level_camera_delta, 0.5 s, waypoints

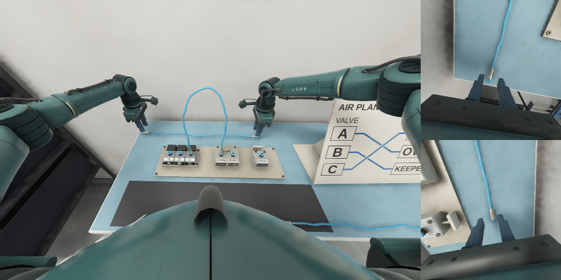R 214 449 462, 3 100 2, 0 -2 100, 30. L -317 450 491, -4 100 2, -4 2 -100, 30. Base. Head 0 48. Camera 498, 0 74 67, 100 0 0

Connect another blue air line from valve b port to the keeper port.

R502531504499509498500 L499538500498499502500 B500500500
